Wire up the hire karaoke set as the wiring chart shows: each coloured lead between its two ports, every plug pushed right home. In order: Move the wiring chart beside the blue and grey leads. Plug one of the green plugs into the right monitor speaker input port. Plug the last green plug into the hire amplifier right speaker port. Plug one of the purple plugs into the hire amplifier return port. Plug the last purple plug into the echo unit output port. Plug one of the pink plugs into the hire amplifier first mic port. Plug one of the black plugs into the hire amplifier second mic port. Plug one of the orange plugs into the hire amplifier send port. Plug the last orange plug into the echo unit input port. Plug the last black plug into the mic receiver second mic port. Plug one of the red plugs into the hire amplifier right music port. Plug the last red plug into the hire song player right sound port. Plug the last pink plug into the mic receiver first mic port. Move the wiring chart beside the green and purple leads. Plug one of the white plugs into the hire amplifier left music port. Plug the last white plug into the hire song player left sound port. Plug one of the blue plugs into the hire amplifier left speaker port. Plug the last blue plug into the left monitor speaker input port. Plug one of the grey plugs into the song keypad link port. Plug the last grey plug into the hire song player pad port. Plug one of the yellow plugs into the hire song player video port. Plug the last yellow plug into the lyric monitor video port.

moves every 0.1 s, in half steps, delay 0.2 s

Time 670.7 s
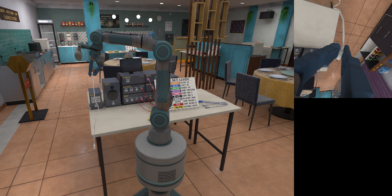C521 R408569533467592522408474469009e522528507

hold
hold
hold
hold
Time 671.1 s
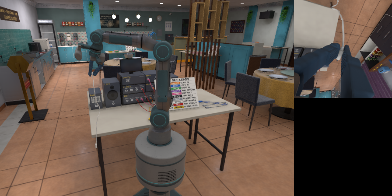C521 R408569533467592522408474469009e522528507

hold
hold
hold
hold
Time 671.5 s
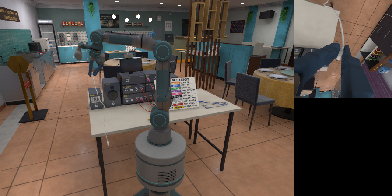C521 R408569533467592522408474469009e522528507

hold
hold
hold
hold
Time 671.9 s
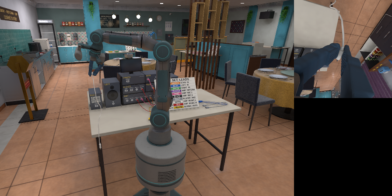C521 R408569533467592522408474469009e522528507

hold
hold
hold
hold
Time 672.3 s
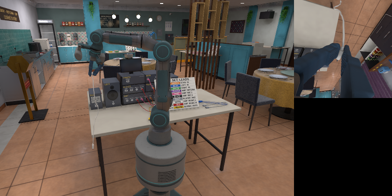C521 R408569533467592522408474469009e522528507

hold
hold
hold
hold
